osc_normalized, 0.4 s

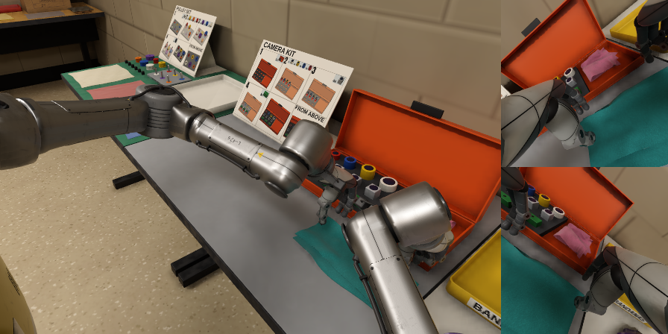R 734 -105 51, 0 0 -100, 100 8 0, 21, tips 14 25 134, 16 77 136, 6 47 80, -10 44 71. L 708 80 55, -6 0 -100, -100 -7 6, 44, tips 14 -20 134, 25 -81 135, 7 -81 135, -11 -44 71. Base. Camera 227 -313 585, 45 70 -56, 84 -55 0

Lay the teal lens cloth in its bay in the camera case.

[-0.004, -0.002, 0.031, 0.000, 0.000, 0.000, 0.59, 0.000, 0.000, 0.000, 0.000, 0.000, 0.000, 0.000, 0.000, 0.000, 0.000, 0.000, 0.000, 0.002, 0.000, 0.029, -0.003, -0.035, -0.001, 0.15, 0.000, 0.000, 0.000, 0.000, 0.000, 0.000, 0.000, 0.000, 0.000, 0.000, 0.000, 0.000, 0.000, 0.000, 0.000]
